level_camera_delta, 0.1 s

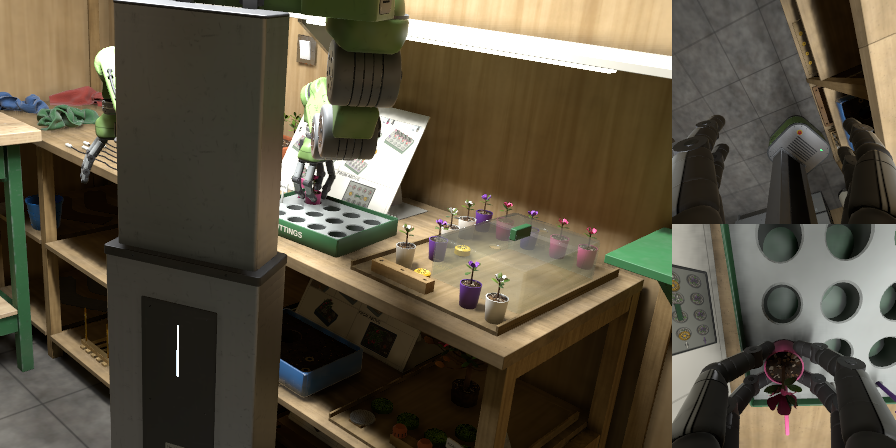R -14 577 1856, 0 100 0, -64 1 -76, 19, tips 19 -17 146, 18 18 146, -18 20 146, -18 -19 146. L -480 525 1730, 0 100 0, 94 0 35, 126, tips 18 74 147, 18 -74 147, -18 -74 147, -18 74 147. Base. Camera 1473, 3 33 94, 100 -8 0

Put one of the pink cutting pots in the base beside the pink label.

R500506500500500500485t500504499i502493498m502489496r502511497 L500500500500500500500 B500500500
